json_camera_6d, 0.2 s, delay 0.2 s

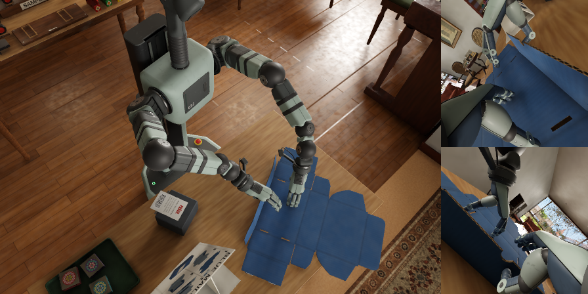R 171 200 1276, 30 64 71, 85 17 -51, 65, tips 13 12 90, 18 89 104, 4 89 105, -10 90 102. L 272 175 1342, 1 50 87, 22 -85 48, 81, tips 12 10 103, 18 -89 104, 4 -88 106, -11 -90 102. Base. Camera 2017, 1 -54 -84
{"right": {"position": [0.171, 0.200, 1.276], "rotation": [0.444, -0.752, 0.487, 0.846, 0.172, -0.505], "gripper": 0.065, "thumb": [0.013, 0.012, 0.090], "index": [0.018, 0.089, 0.104], "middle": [0.004, 0.089, 0.105], "ring": [-0.010, 0.090, 0.102]}, "left": {"position": [0.272, 0.175, 1.342], "rotation": [-0.975, -0.190, 0.117, 0.223, -0.846, 0.484], "gripper": 0.081, "thumb": [0.012, 0.010, 0.103], "index": [0.018, -0.089, 0.104], "middle": [0.004, -0.088, 0.106], "ring": [-0.011, -0.090, 0.102]}, "base": [0.000, 0.000, 0.000]}

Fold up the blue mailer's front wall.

{"right": {"position": [0.151, 0.199, 1.288], "rotation": [0.444, -0.751, 0.488, 0.846, 0.173, -0.504], "gripper": 0.065, "thumb": [0.013, 0.012, 0.090], "index": [0.018, 0.088, 0.104], "middle": [0.004, 0.090, 0.105], "ring": [-0.010, 0.090, 0.102]}, "left": {"position": [0.272, 0.177, 1.347], "rotation": [-0.975, -0.191, 0.112, 0.222, -0.855, 0.469], "gripper": 0.081, "thumb": [0.013, 0.010, 0.104], "index": [0.018, -0.089, 0.104], "middle": [0.002, -0.091, 0.105], "ring": [-0.011, -0.090, 0.102]}, "base": [0.000, 0.000, 0.000]}
